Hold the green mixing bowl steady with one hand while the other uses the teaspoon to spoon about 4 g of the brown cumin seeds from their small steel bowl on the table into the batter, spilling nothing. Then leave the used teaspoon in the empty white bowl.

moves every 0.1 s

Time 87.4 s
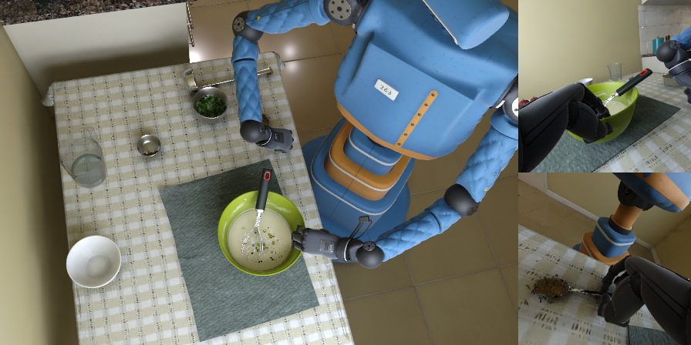C567 R547913444493598516600506505000t517536608i524552609m506544565r487542558e521837501 L561888363467581547594534508000t517464623i524447624m506447624r487446622e667852376

R501499500500499501500
R501499500501500501500
R502497500502500502500
R502496500503500503500
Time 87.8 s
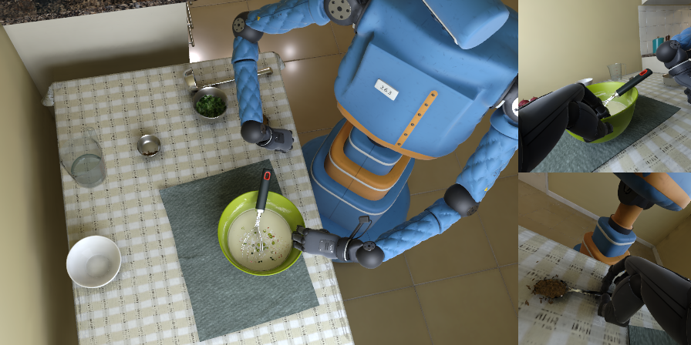C567 R547913444491598518600508506000t517536608i524552609m506544565r487542558e521837500 L561888363467581547594534508000t517464624i524447624m506447624r487446622e667852376

R502494499504500504500
R501491499504500505500
R501488500503500505500
R501485501502500504500
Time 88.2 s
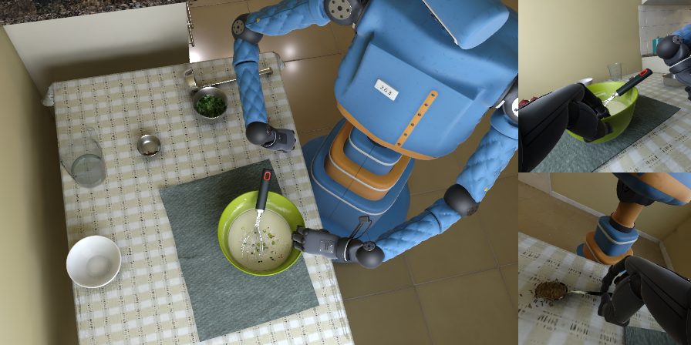C567 R547910444485596523599514506000t516536608i524552609m506544565r487542558e520837498 L561888363467581547594534508000t517464624i524447624m506447624r487446622e667852376

R501483500
R501483500
R501486500
R501490500
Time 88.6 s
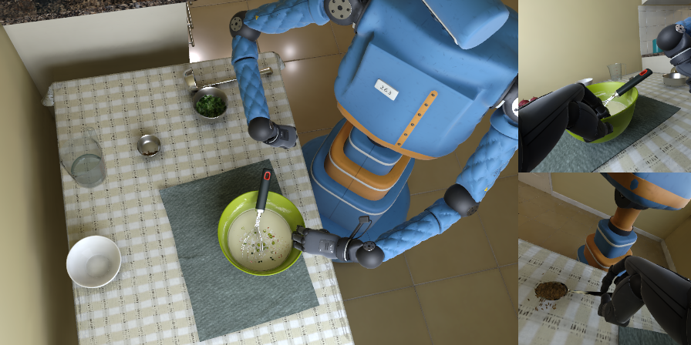C567 R547903444483596523599516506000t516536608i524552609m506544565r487542558e518835499 L561888363467581547594534508000t517464624i524447624m506447624r487446622e667852376

R501494500
hold
Lr500504498
hold
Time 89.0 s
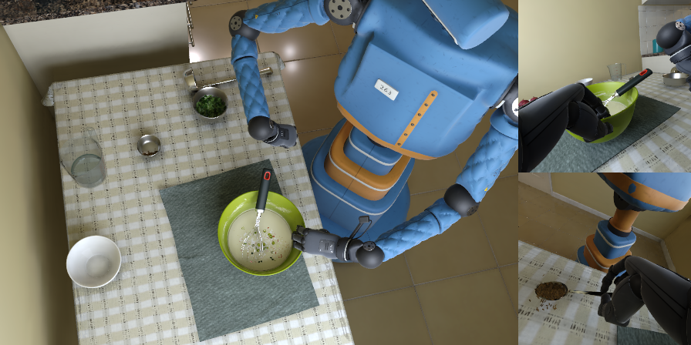C567 R547902444483596523599516506000t516536608i524552609m506544565r487542558e518834499 L561888363467581547594534508000t517464624i524447624m506447624r487446622e667852376

hold
Lr500503499
R501497500500501501500
R500494500
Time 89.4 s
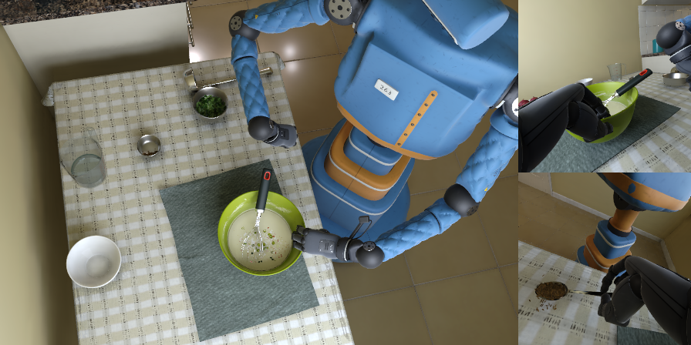C567 R547902444483596523599516506000t516536608i524552609m506544565r487542558e518834499 L561888363467581547594534508000t517464624i524447624m506447624r487446622e667852376

R499490499501502501500
R497486498501504501500t503504498
R496481497501506502500
R495477495501507502500
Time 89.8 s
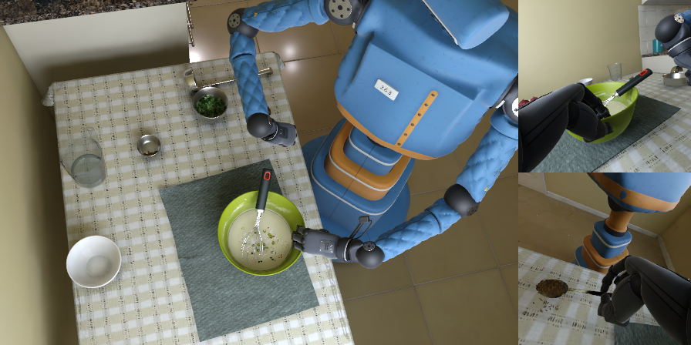C567 R546896443483595525598518500000t517536608i524552609m506544565r487542558e517832499 L561888363467581547594534508000t517464624i524447624m506447624r487446622e667852376

R493474492501508501500 Lr500504498
R492471490502509501500
R491469486501511501500
R491468482501512501500 Lt501494498r500503499
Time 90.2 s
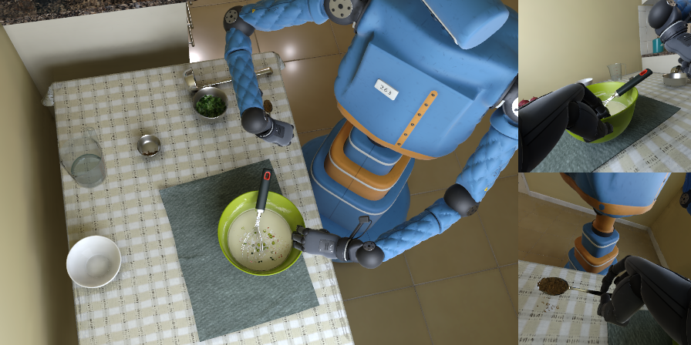C567 R542884438485595529597520487000t517536608i524552609m506544565r487542558e514829498 L561888363467581547594534508000t517464624i524447624m506447624r487446621e667852376

R489467477501513501500e492492485
R488467472500514500500
R488469468500515500500
R489472464500515500500
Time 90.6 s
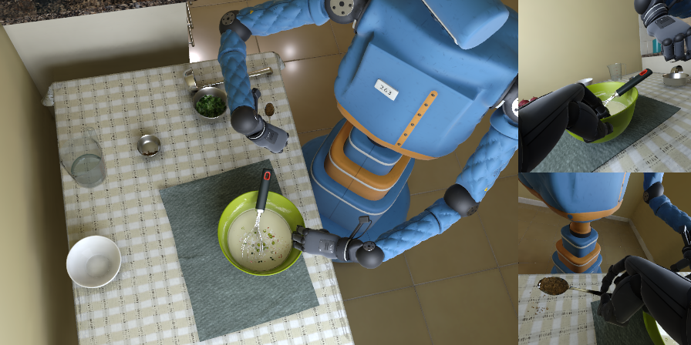C567 R537871426491594532592520466000t517536608i524552609m506544565r487542558e511826490 L561888363467581547594534508000t517464624i524447624m506447624r487446622e667852376

R488475460500516500500
R487479456500517500500
R487483454500517501500
R488487452500518501500
